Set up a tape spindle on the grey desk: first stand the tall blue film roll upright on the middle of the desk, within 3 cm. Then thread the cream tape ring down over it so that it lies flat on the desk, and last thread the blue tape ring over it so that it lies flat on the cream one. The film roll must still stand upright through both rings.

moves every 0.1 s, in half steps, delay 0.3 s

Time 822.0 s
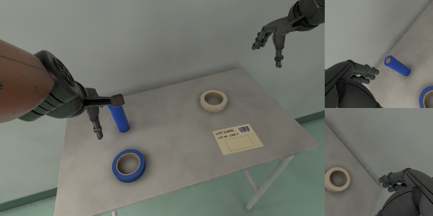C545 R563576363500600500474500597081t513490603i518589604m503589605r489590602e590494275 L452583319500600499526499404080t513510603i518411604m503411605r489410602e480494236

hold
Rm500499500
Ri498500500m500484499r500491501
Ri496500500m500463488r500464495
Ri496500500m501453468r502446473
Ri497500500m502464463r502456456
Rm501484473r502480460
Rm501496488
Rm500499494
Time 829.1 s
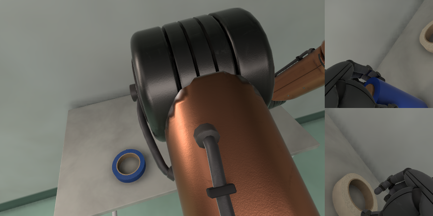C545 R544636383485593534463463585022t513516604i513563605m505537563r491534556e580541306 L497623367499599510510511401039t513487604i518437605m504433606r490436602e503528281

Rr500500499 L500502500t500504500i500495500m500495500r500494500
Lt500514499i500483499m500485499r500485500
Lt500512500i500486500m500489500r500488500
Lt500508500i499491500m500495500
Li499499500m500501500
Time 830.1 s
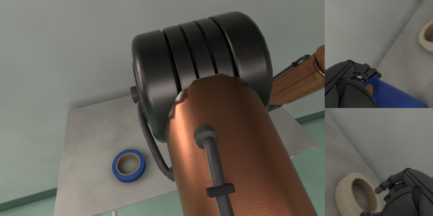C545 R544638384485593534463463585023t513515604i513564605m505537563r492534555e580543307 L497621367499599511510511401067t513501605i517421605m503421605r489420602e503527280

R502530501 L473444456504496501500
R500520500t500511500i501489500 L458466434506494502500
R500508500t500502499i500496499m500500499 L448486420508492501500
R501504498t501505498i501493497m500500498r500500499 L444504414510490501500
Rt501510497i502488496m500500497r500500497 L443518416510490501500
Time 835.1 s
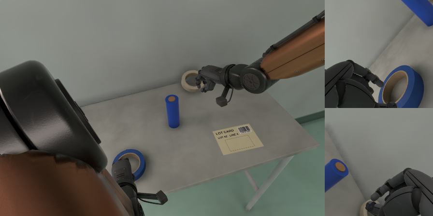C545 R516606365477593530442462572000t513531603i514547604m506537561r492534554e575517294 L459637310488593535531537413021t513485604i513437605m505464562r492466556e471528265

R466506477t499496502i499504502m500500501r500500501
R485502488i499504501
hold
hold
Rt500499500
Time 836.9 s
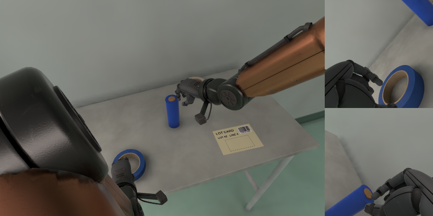C545 R504608357475593528438462569002t512528605i513550605m506537563r492534555e568521288 L459637310488593535531537413023t513486604i513436605m505464563r492466556e472528262

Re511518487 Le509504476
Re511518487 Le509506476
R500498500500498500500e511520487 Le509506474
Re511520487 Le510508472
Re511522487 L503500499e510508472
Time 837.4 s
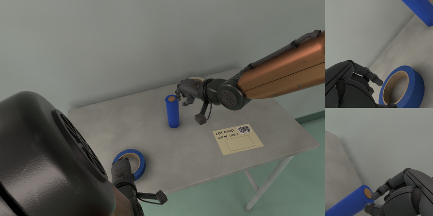C545 R504608357475593528438463569002t512528605i513550605m506537563r492534555e571526285 L459636310488593535531537413023t513486604i513436605m505464563r492466556e475529256

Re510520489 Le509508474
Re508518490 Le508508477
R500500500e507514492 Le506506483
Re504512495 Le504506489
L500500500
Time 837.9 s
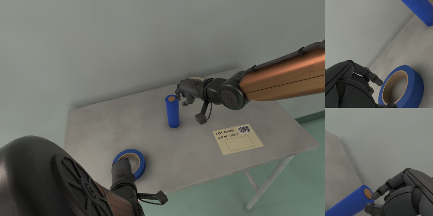C545 R504608357475593528438462569002t512528605i513550605m506537563r492534555e574531281 L459636310488593535532537413023t513486604i513436605m505464563r492466556e477531249

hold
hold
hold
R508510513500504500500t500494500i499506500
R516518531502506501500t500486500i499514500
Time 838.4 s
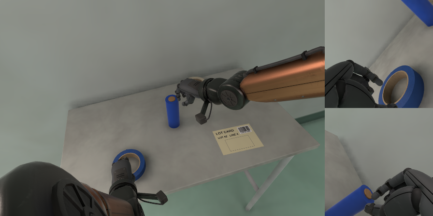C545 R504608357475593528438462568002t512528605i513550605m506537563r492534555e575532281 L459636310488593535531537413023t513486604i513436605m505464563r492466556e478531247

R525530556502510501500
R533540574501514503500
R539546582501516503500i500503500
R540546584504516501500
R539546586504516501500
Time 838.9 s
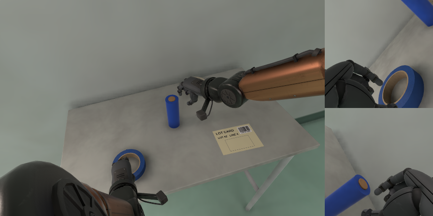C545 R508614368476592530443461573022t512516605i512563605m506537562r492534555e574539287 L459636310488593535531537413023t513486604i513436605m505464563r492466556e478531247

R539548586504516501500
R541548587503516503500
R541546587503516503500
R538544584504516501500
R534540576504514501500
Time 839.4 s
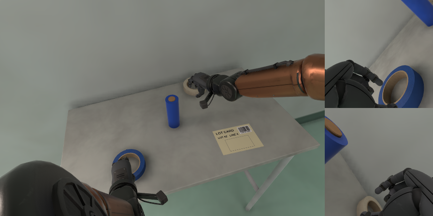C545 R519627391480591536455459579023t512515605i512564605m506537562r492534555e574556299 L459636310488593535532537413023t513486604i513436605m505464563r492466556e478531247

R527532556504510501500
R518520538504508501500
R508508518
R502502505
hold
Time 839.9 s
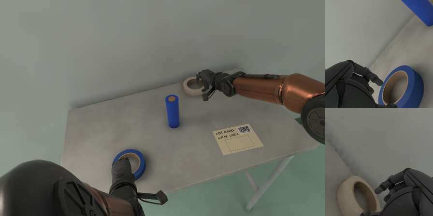C545 R527636409483590540465456583023t512515605i512564605m506537563r492534555e574578305 L459636310488593535531537413023t513486604i513436605m505464563r492466556e478531247

hold
R500510500
R500522500
R499534502
R499538502t500507500i500494500
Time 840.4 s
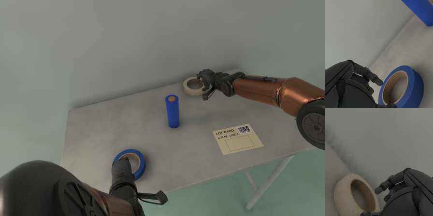C545 R528638410483590541465456583023t512515605i512564605m506537562r492534555e574580306 L459636310488593535531537413023t513486604i513436605m505464563r492466556e478531247

R499534502t501513500i501488500
R500524500i501488500
R500514500t501505499i501496499
R500506500t500499500i500499500
Rt500504499i500494499m500500499
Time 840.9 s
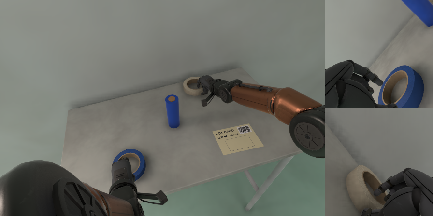C545 R527646410483590540465456583009t513524605i513555606m506537562r492534555e574588306 L459637310488593535531537413023t513486604i513436605m505464563r492466556e478531247

R498502499t500510497i501488497m500500497r500500498
R498504499t501514496i502485495
Rm500500497r500500497
Ri502486495m500500497
R500500500r500500498
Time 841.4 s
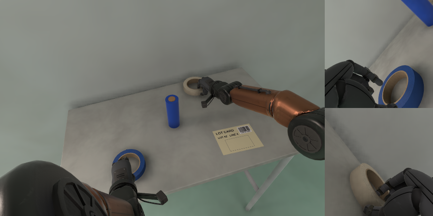C545 R527647411483590541465456583005t512527604i513553605m506537560r492534554e574589306 L459636310488593535531537413023t513486604i513436605m505464563r492466556e478531247

R500488500m500500497r500500498
R500472500r500500498
R500450500
R501438498m500500498r500500498
R500446500
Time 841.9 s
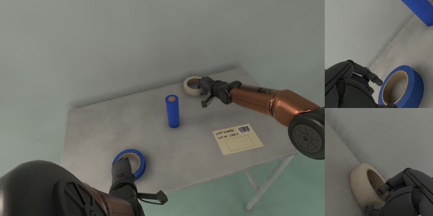C545 R527645411483590540465456583005t513527604i513552605m506537556r492534551e574587306 L459637310488593535532537413023t513486604i513436605m505464563r492466556e478531247

R500462500
R500482500m500501498r500501498
hold
hold
R502480501500498500500
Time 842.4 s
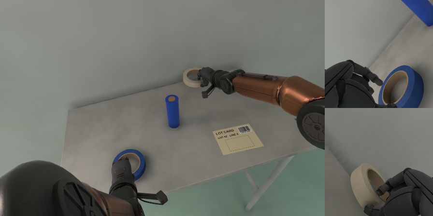C545 R527634411483590541465456583005t513526604i513552605m506537554r492534549e574578306 L459637310488593535531537413023t513486604i513436605m505464563r492466556e478531247

R502460501500496500500r500501499
R503434499500494500500
R499418496500492500500
R494404487502490501500
R488408474500488500500
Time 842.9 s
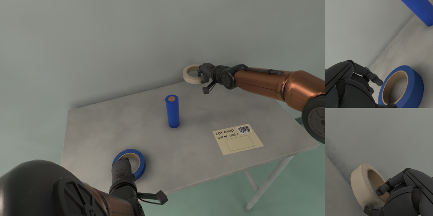C545 R527629411482590540463456582006t513526604i513552605m506538553r492535547e575576306 L459637310488593535531537413023t513486604i513436605m505464563r492466556e478531247

R478426450500488500500
R469450427500490500500
R462476412500490500500
R460496409500488500500
R461506407500488500500
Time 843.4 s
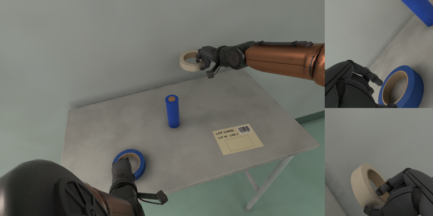C545 R523606400478590538455456578006t513526604i513552605m506538553r492536546e581554300 L459637310488593535531537413023t513486604i513436605m505464563r492466556e478531247

R461508407500490500500
R459508407500490500500
R458508409498490499500
R463508413498490499500
R467506420500490500500
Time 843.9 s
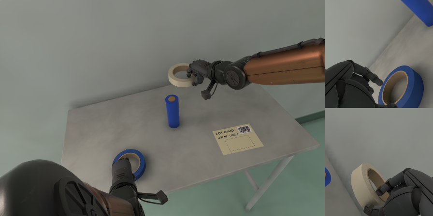C545 R512607375474590536448456573006t513526604i513552605m506538553r492536546e577539288 L459637310488593535531537413023t513486604i513436605m505464563r492466556e478531247

R475504440500492500500
R483502460
R492502480500498500500
hold
R500498500
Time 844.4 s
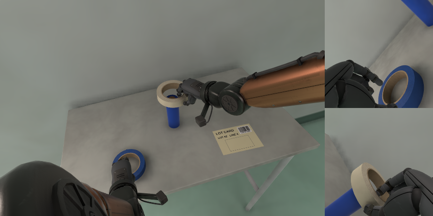C545 R504609357472590534442456569006t513526604i513552605m506538553r492536546e572532280 L459637310488593535532537413023t513486604i513436605m505464563r492466556e478531247

hold
hold
hold
R502510505
R505526510
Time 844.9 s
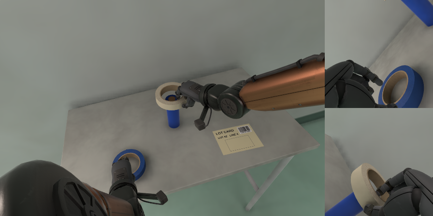C545 R503609356472590533442456569006t513526604i513552605m506538553r492536546e572532279 L459637310488593535532537413023t513486604i513436605m505464563r492466556e478531247

R504544508 L500500500
R501556503
R501566498
R501568498
R501568498
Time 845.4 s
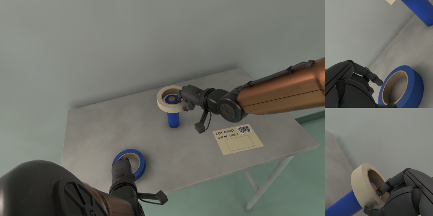C545 R504618358472590533442456569006t513526604i513552605m506538553r492536546e571537283 L459637310488593535531537413023t513486604i513436605m505464563r492466556e478531247

R501566498
R501566498
R502564501
R500552500
R500538500
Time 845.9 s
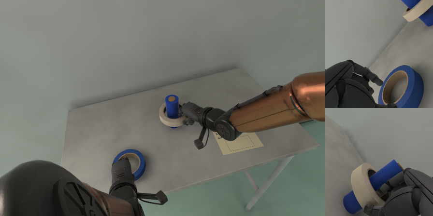C545 R504636357472590533442456569006t513526604i513552605m506538553r492536546e566548290 L459637310488593535532537413023t513486604i513436605m505464563r492466556e478531247

R501526498
R501520498t501510497i502490497
R500512500t500503499i500497499
R500504500t500499500i500501500
Rt500497500i500503500
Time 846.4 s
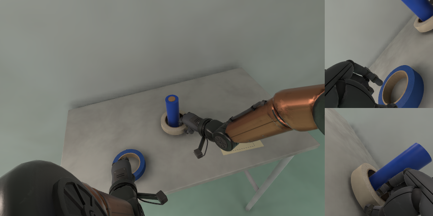C545 R504647358472590533442456569006t513526604i513552605m506538553r492536546e563555293 L459637310488593535531537413023t513486604i513436605m505464563r492466556e478531247

Rt500494500i500504500
Rt500493501i500505500m500499504r500499504
Rt500492501m500500505r500498506
R501500498t500492501i500502500m500500505r500498507 L500502500
R503488499t500491501m499500505 L500512500
R504472495t500491501m499499504r500500503 L500524500
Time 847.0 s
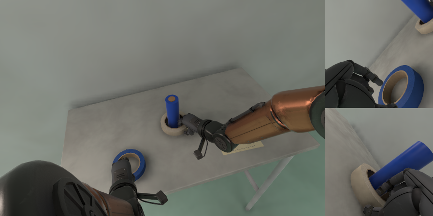C545 R504647358472590534442456569011t513524604i513558605m506537555r492535548e563556293 L459637310488593535531537413023t513486604i513436605m505464563r492466556e478531247

R512456485t500497500 L499534502
R525448473t500502500m500500502 L499540502502500501500t500494500i500505500
R544448471t500504500r500500501 L499536502t500488500i500511500
R562452475 L500528500t500488500i500511500
R577458492m500500501 L500516500t500499500i500502500
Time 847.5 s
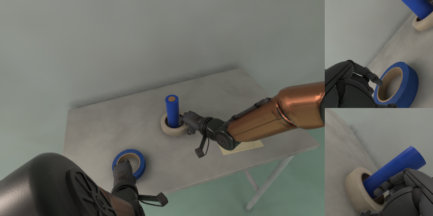C545 R506640355472590534442456569020t513516605i513559605m505536561r492534555e566548290 L459643310488593535531537413023t513486604i513436605m505464563r492466556e476537253

R586464508 Lt501495499i501505499m500500499r500500499
R589470517 L500502500t501490497i502510497m500500497r500500497
R589472517 Lt501486496i502514496
R586472516 Lm500500497
R577474515 L501500498m500500497r500500498
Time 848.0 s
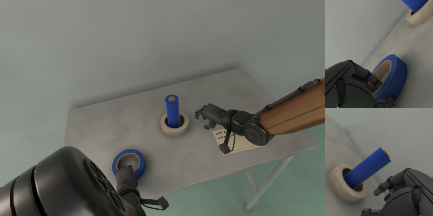C545 R525629353472590534442456569016t513519605i513559605m505536562r492534556e584536288 L459648311487593536531538413008t513475604i513446605m505464562r492466555e475541256

R559482513 Lr500500498
R537488509 L500498500m500500497r500500498
R518492504 L500488500r500500498
L500472500
L500452500m500500498r500500498
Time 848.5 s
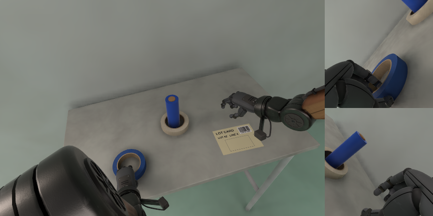C545 R544623357472590534442456569016t513519605i513559605m505536562r492534556e599532287 L459648310487593536531538413005t513473603i513447605m505464558r492466552e475541256

L501440498
L501448498
L500464500m500499498r500499498
L500482500
L500492500
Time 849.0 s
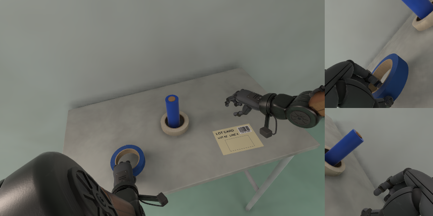C545 R546623357472590534442456569016t513519605i513559605m505536562r492534556e600532287 L459638310487593536531538413005t513473604i513448605m506463555r492466549e478532247

hold
Lt502489497r500499499
L502496501
L508484507500502500500
L517468519500506500500
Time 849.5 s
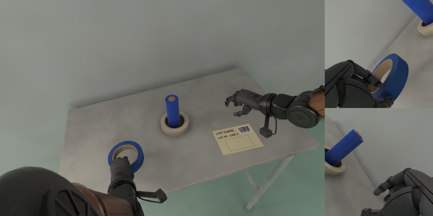C545 R546623357472590534442456569016t513519605i513559605m505536562r492534556e600532287 L459634311487593535531538413005t513473604i513448605m506463553r492465547e478530246

L527444531499510502500
L536426541499512502500
L544416550502514501500
L548420555503514499500
L554432564500514500500
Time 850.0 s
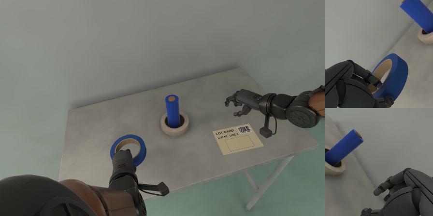C545 R546623357472590534442456569016t513519605i513559605m505536562r492534556e600532287 L463626316489593536526537411005t513473604i513448605m506463553r492464547e483524240

L559446572500514500500
L567466579500514500500
L569484580500514500500
L567496579502514501500
L561502573502514501500
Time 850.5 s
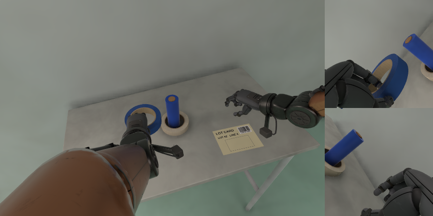C545 R546623357472590534442456569016t513519605i513559605m505536562r492534556e600532287 L478608333494593537515538409005t513473604i513448605m506463553r492464547e490521240

L548504555501510498500
L531502537501506498500
L517500517
hold
L498498499502500501500
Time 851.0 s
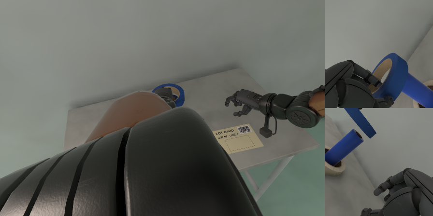C545 R546623357472590534442456569016t513519605i513559605m505536562r492534556e600532287 L492608351498593537505537407005t513473604i513448605m506463553r492464547e494526251

hold
L500502500
L502514501
L501530503
L499550504
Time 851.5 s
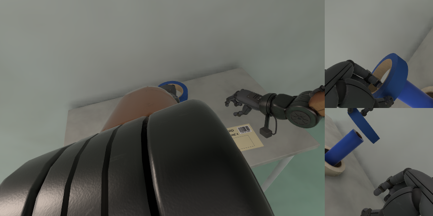C545 R546623357472590534442456569016t513519605i513559605m505536562r492534556e600532287 L494608353498593538504538408005t513473604i513448605m506463553r492464547e495527253

L497562501
L500568500
L501570498
L501570498
L500568500
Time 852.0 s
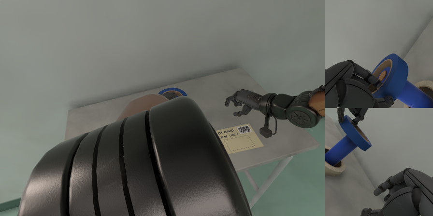C545 R546623357472590534442456569016t513519605i513559605m505536562r492534556e600532287 L494620354498593538504538407005t513473604i513448605m506463553r492464547e494533261

L500556500
L501544498
L500528500
L500520500t501492497i501509497
L500512500t500497499i500503499
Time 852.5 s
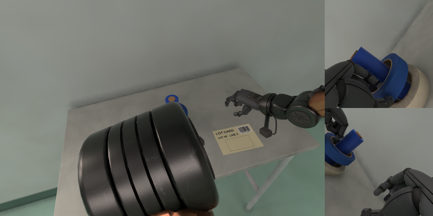C545 R546623357472590534442456569016t513519605i513559605m505536562r492534556e600532287 L494638354498593538504538407005t513473604i513448605m506463553r492464547e492543269

Lt500501500i500499500
Lt500503500i500497500
Lt500504500i500496500
hold
Lt500503500m500500502r500501502
